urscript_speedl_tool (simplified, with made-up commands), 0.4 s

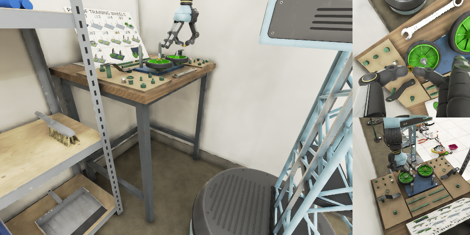R 45 97 968, 0 100 0, -90 0 -43, 10, tips 0 -19 158, 30 110 169, 0 14 160, -30 107 171. Base. Camera 1012, 2 49 87, 100 -3 0

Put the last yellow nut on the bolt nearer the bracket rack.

speedl(in_tool([0.001, 0.093, 0.010, -0.01, -0.01, -0.41]), a=5)
rq_move(255)
set_thumb([0.000, 0.000, 0.000])
set_index([0.000, 0.000, 0.000])
set_middle([0.000, 0.000, 0.000])
set_ring([0.000, 0.000, 0.000])
set_base([0.000, 0.000, 0.000])
